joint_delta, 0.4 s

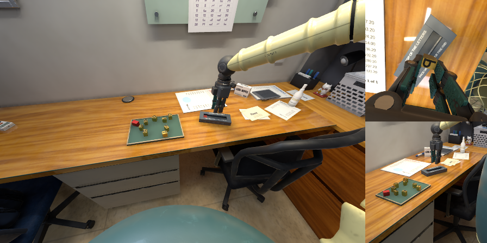R joints 142 29 33 107 132 60 124, 711 -179 104, 0 1 -100, -99 -16 -1, 25. Torso joints 426. Camera 134 2 511, 74 2 -67, 3 -100 0

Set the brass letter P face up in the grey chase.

R507501441498511465629475
